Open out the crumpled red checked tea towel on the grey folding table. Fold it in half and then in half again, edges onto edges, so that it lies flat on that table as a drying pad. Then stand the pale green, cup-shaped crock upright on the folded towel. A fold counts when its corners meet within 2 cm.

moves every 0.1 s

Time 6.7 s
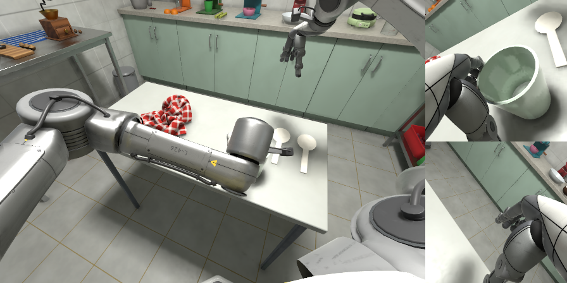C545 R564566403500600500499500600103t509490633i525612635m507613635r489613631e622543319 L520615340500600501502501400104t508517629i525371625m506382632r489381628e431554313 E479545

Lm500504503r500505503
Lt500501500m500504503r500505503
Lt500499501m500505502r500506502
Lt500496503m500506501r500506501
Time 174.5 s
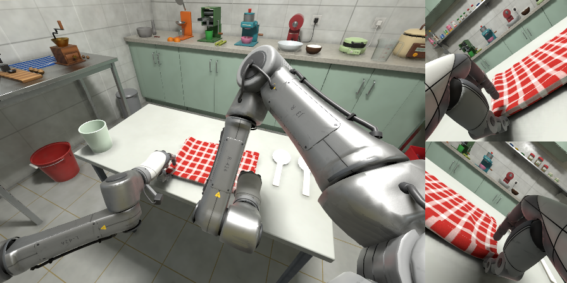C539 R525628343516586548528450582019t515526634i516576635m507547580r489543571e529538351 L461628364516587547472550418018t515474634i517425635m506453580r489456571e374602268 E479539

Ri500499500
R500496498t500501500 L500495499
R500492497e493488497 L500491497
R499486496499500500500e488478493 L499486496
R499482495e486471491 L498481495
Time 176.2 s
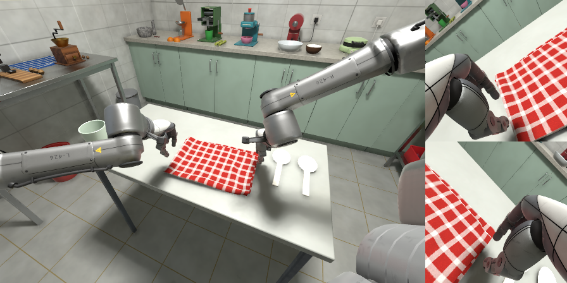C539 R542618372501600503509497600018t515527634i516576635m507547580r489543571e602511326 L462607370504599511468511406018t515474634i517425635m506453580r489456571e377561289 E479539

R507501513e513511496 L500497501
R502500504499499501500
hold
hold
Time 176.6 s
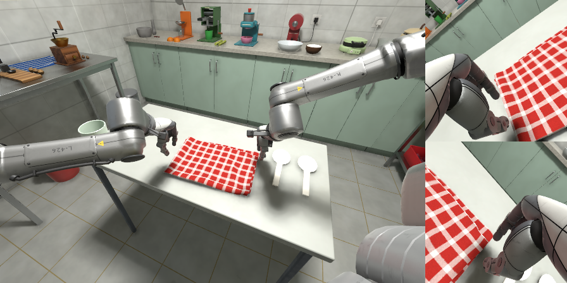C539 R544618376500600500506500600018t515527634i516576635m507547580r489543571e606513325 L462607371503600508468509406018t515474634i517425635m506453580r489456571e379559291 E479539

hold
hold
R500499499
L498500499
hold
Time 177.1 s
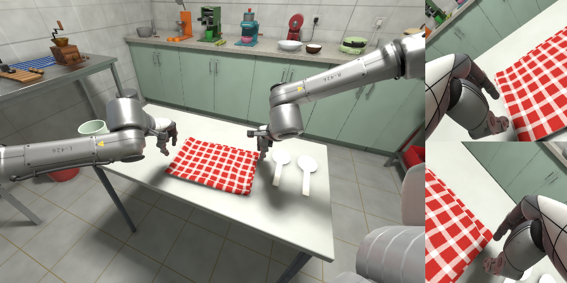C539 R544618376500600500506500600018t515527634i516576635m507547580r489543571e606513324 L461607371503600508468509406018t515474634i517425635m506453580r489456571e379559290 E479539

hold
hold
Re501505502
Re509514500
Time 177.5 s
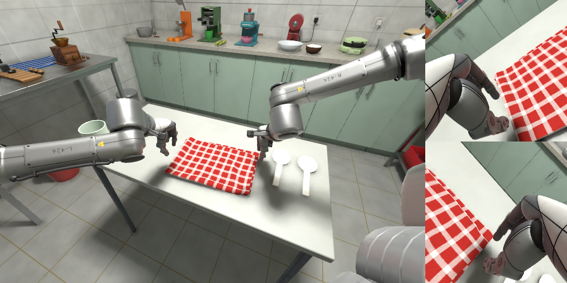C539 R544618376500600500507500600018t515527634i516576635m507547580r489543571e606514324 L462607371503600508468509406018t515474634i517425635m506453580r489456571e379559290 E479539

Re514522499
Re515525498
Re513524498
Re512523498
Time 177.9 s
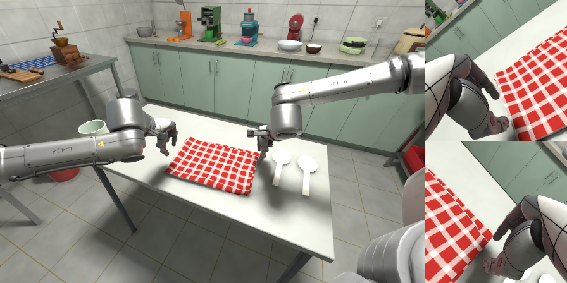C539 R544618376500600500507500600018t515527634i516576635m507547580r489543571e612523323 L461607371503600508468509406018t515474634i517425635m506453580r489456571e379559290 E479539

Re510523499
Re509522499
Re508522499
Re507523499
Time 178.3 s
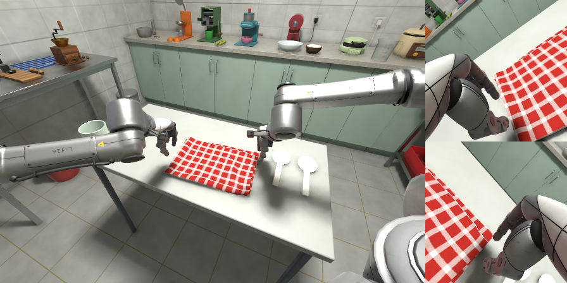C539 R544618376500600500507500600018t515527634i516576635m507547580r489543571e617532322 L461607371503600508468509406018t515474634i517425635m506453580r489456571e379559290 E479539

Re506522499
Re507522498
Re507523498
Re505525499
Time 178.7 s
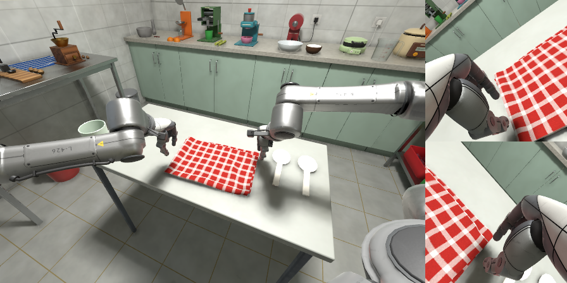C539 R544618376500600500506500600018t515527634i516576635m507547580r489543571e620541320 L461607371503600508468509406018t515474634i517425635m506453580r489456571e379559290 E479539

Re506526498
Re505527498
Re503529499
Re502531498 Le501500501
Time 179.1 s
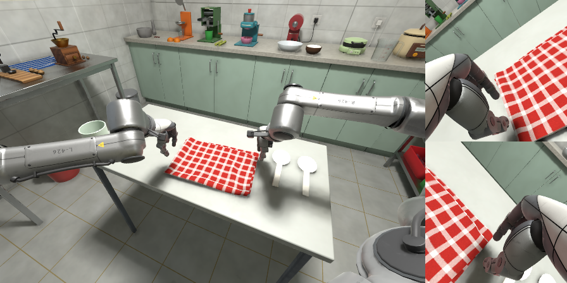C539 R544618376500600500507500600018t515527634i516576635m507547580r489543571e623552319 L461607371503600508468509406018t515474634i517425635m506453580r489456571e379559290 E479539

Re503535497
Re500538497
Re498540497
Re495543497
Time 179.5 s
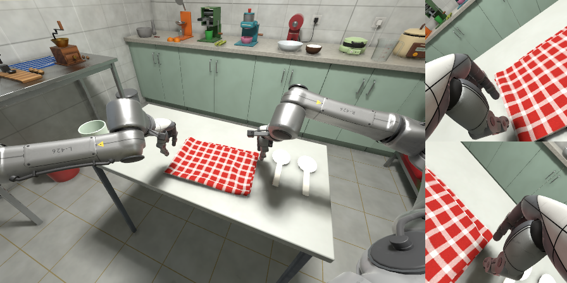C539 R544618376500600500507500600018t515527634i516576635m507547580r489543571e624566317 L461607371503600508468509406018t515474634i517425635m506453580r489456571e379559290 E479539

Re494545496
R502499499503499499500e496529495
R505498499505497498500e503509493
R509496499508495496500
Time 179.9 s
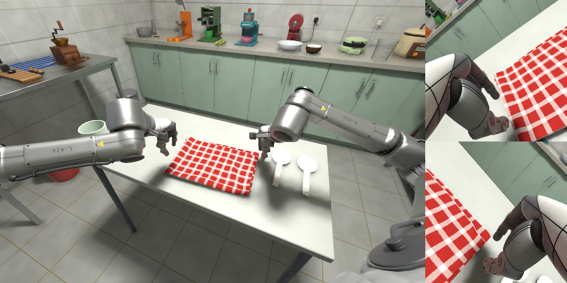C539 R545618376501600504504496600018t515527634i516576635m507547580r489543571e624577314 L461607371503600508468509406018t515474634i517425635m506453580r489456571e379559290 E479539

R512495499511493496500
R516495499513492495500
R518495499514491495500
R518495499514491494500
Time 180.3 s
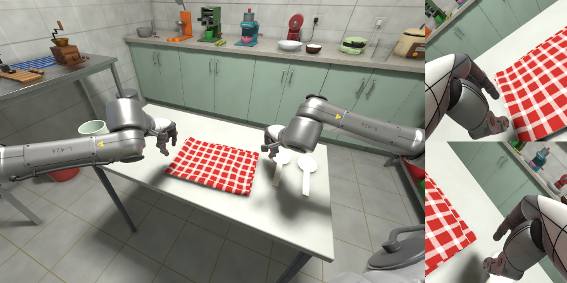C539 R553616377507597523491478597018t515527634i516576635m507547580r489543571e631570306 L461607371503600508468509406018t515474634i517425635m506453580r489456571e379559290 E479539

R518495499514490494500
R518495499515490495500
R519496499515491495500
R519496499515491495500e512479478
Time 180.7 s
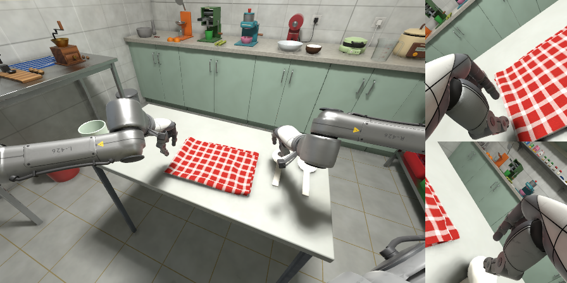C539 R561614378510589544475459588018t515527634i516576635m507547580r489543571e638559296 L461607371503600508468509406018t515474634i517425635m506453580r489456571e378559291 E479539

R517496499514490495500e512492475
R515497499514489495500e514541459
R518496499514490494500e512578445
R524496500515492494500e505581441
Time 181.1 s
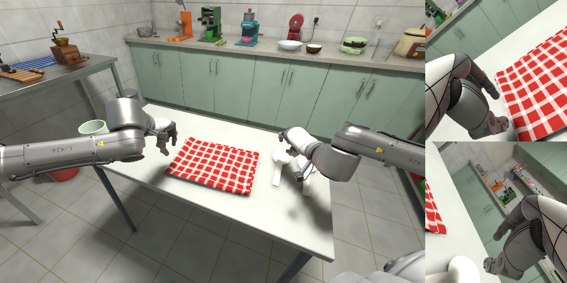C539 R568612379509578562459446573018t515527634i516576635m507547580r489543571e643570279 L461607371503600508468509406018t515474634i517425635m506453580r489456571e378559291 E479539

R523496500516492495500e499559449
R521497501515492495500e496542459
R519498501514492495500e496529467 L498499499
R516502501513492496500e495523474
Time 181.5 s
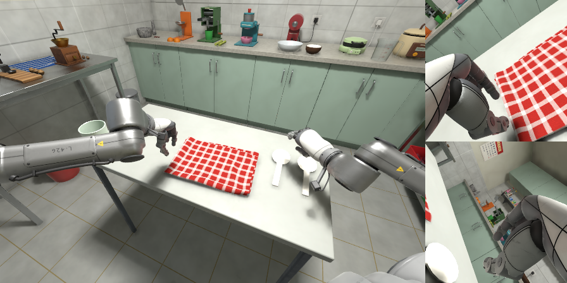C539 R576611380506563578446437555018t515527634i516576635m507547580r489543571e643588261 L461607371503600508468509406018t515474634i517425635m506453580r489456571e378559291 E479539

R513507500511494497500e495519480
R509512500507496498500e494518488
R504516500503498499500e493518494
R501515500
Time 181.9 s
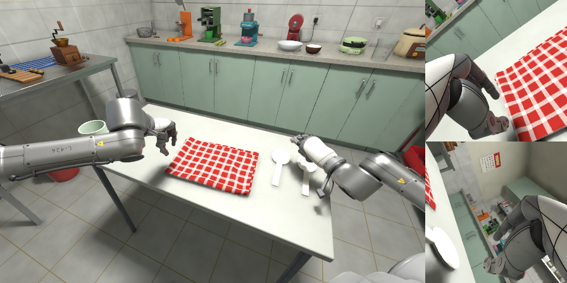C539 R579616381503556583441434547018t515527634i516576635m507547580r489543571e640595255 L461607371503600508468509406018t515474634i517425635m506453580r489456571e378559291 E479539

R500511499
R499505498
L500499498
hold
hold
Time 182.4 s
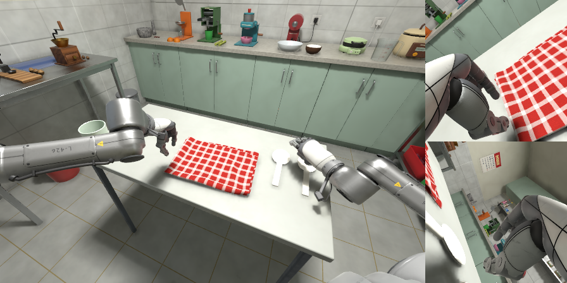C539 R579619381503556583442434547018t515527634i516576635m507547580r489543571e639597254 L461607371503600508468509406018t515474634i517425635m506453580r489456571e378559291 E479539

hold
R500499499501500500500
Lt500498500i499497501m500500501
Lt503482500i500482501m500501512r500501505
Lt508455491i503450492m498473547r499494533
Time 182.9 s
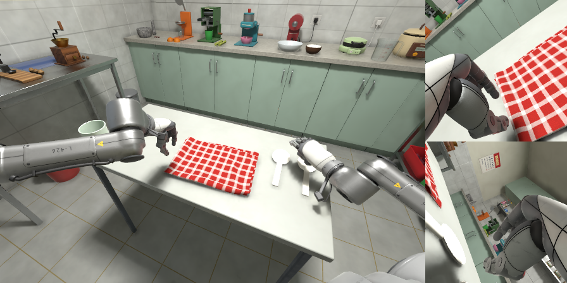C539 R579619381503555583442433547018t515527634i516576635m507547580r489543571e639598254 L461607371503600508468509406017t515470634i516420636m506454583r489457572e378559291 E479539

Lt513435477i508433476m497418551r495452557
Lt513439467i512441469m499384515r493403540
Lt509461472i510469477m500407483r493398504
Lt504485486i505489489m501456475
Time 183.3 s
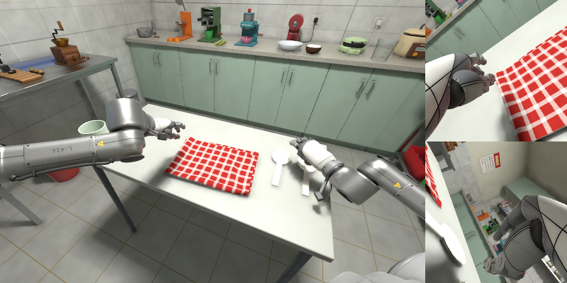C539 R579619381503555583442433547018t515527634i516576635m507547580r489543571e639598254 L461607371503600508468509406037t529401606i527349608m504346621r483370626e378559291 E479539

Lt500500501i500501502m500495496r499478485
Lt498508505i494523520m500522516r500499498
Lt496522500i490557532m500573522r502543519
Lt495539488i492585525m501605486r506592503
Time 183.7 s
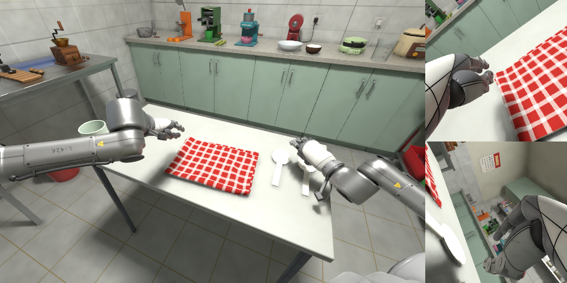C539 R579619381503555583442433547018t515527634i516576635m507547580r489543571e639598254 L461607371503600508468509406030t529402606i525359619m504351624r481351613e378559291 E479539

Lt494546482i496574510m502588456r507598465
Lt496534482m502544452r505561445
Lt499514489i500519497m501510476r502519458
Lt499506496
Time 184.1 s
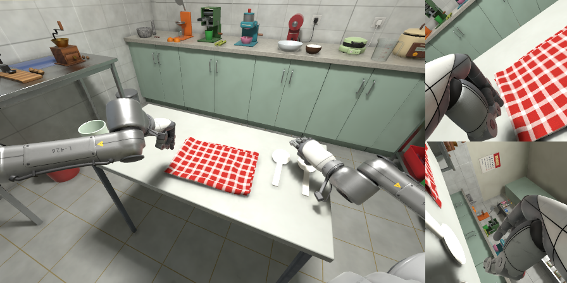C539 R579619381503555583442433547018t515527634i516576635m507547580r489543571e639598254 L461607371503600508468509406000t523450588i518442636m507453587r489456577e378559291 E479539

Li500506498m500500494r501501494
R500496499499500500500 L503500498
R500492500496501501500 L509500496502502499500
R499488500492501501500 L519502493505504498500
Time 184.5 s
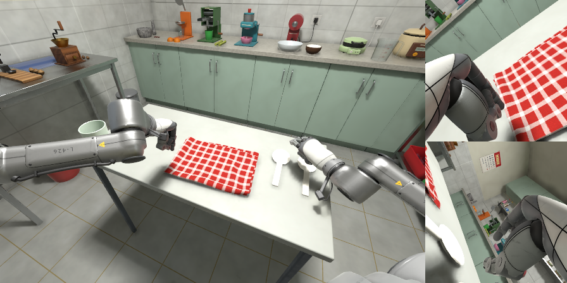C539 R579618381503558582442434548018t515527634i516576635m507547580r489543571e640596255 L463607371503600509467510406000t523452587i519448634m507453581r490457571e379559291 E479539

R499483500489502501500 L528503490507506497500m500500499
R497480500486503502500 L535504488508507497500
R495480500484503502500 L538505487508507496500
R490484500483502501500 L538505486508508496500
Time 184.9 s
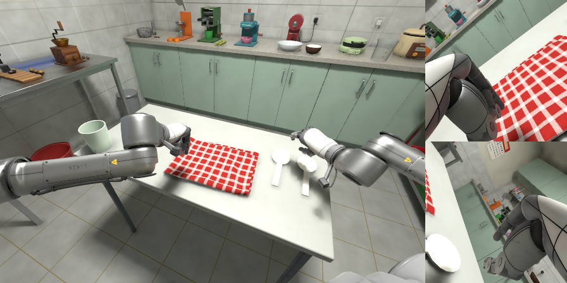C539 R578611381504572569446443562018t515527634i516576635m507547580r489543571e645578264 L477609367509598519459521411000t523452587i519448634m507453580r490457571e383568293 E479539

R485490500482502500500 L536505486507507496500
R481495499482501499500 L534505487506507496500e514519505
R479498499482500498500 L532505488505507496500
R478500498482500498500 L530504489505506496500
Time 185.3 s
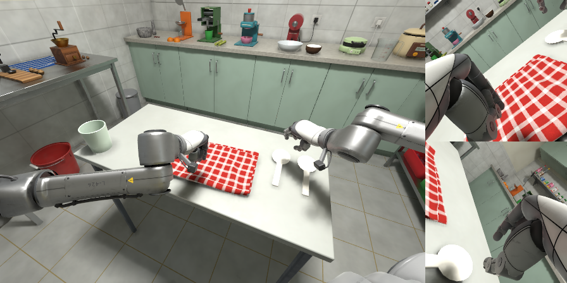C539 R571610380506588548447462576018t515527634i516576635m507547580r489543571e644556279 L492611362516595526452531418000t523452587i519448634m507453580r490457571e388576295 E479539

R479501499482500498500e482453540 L530505488504506496500
R480500499483501499500e483474535 L530505488504506497500
R481500499483501499500 L530505488505506497500
R480501499482500499500 L531505488505507496500
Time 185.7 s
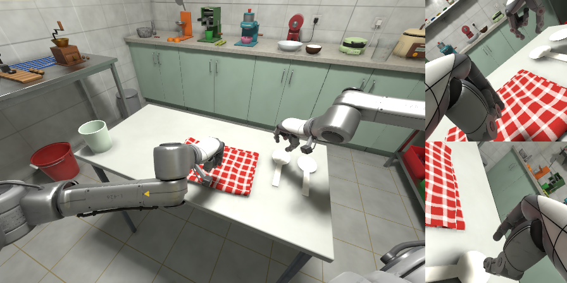C539 R563612379508597524447484584018t515527634i516576635m507547580r489543571e638545293 L505614358523592531446538425000t523452587i519448634m507453580r490457571e396585296 E479539

R478502499482499499500 L531505489505507496500
R476502499482499499500 L531504489505506496500
R477503499483500499500 L530505489505506497500
R478504499484500499500 L528507489504506497500e519517501
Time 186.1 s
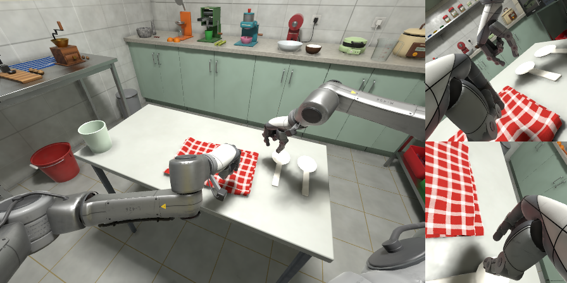C539 R554613378510600498447507584018t515527634i516576635m507547580r489543571e632559306 L519616353530589534442546433000t523452587i519448634m507453580r490457571e403593296 E479539

R480507499487500499500 L525511489504505497500e518518499
R483510500490500499500 L522516491503503498500
R487512501495500499500 L518519493502502498500
R491513501498500499500 L513519494
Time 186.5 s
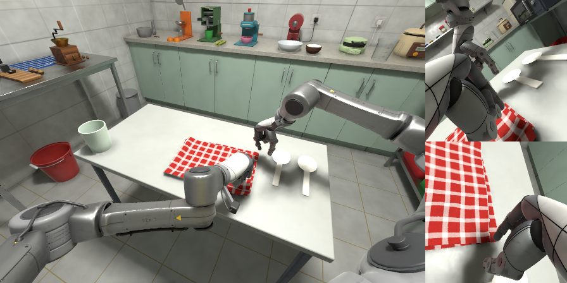C539 R547617378511598483447520582018t515527634i516576635m507547580r489543571e625567315 L528622350534587536440550438000t523452587i519448634m507453580r490457571e410601294 E479539

R494511500 L508516495
R496507500 L504511497
hold
hold
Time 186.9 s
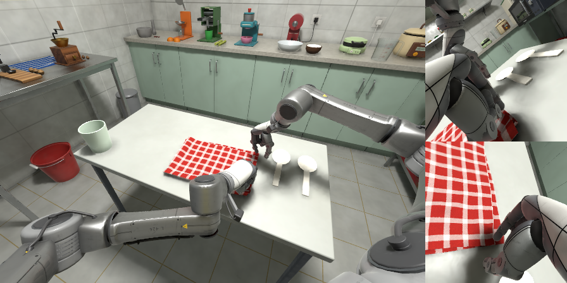C539 R545621379512598482447521582018t515527634i516576635m507547580r489543571e623570317 L531627349535586536440550438000t523452587i519448634m507453580r490457571e413606292 E479539

hold
hold
R499503498 L501501500
R499508498 L501502501
R500513499 L502504502
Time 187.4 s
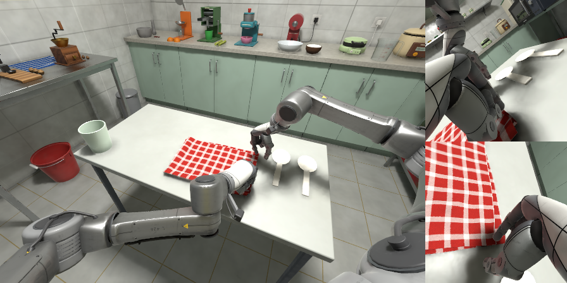C539 R545623379512598483447521582018t515527634i516576635m507547580r489543571e623571317 L531628349535586536440550438000t523452587i519448634m507453580r490457571e414606292 E479539

R500515499 L502505503
R500514499 L501507502
R500510499 L500507500
R499506499 L500506499
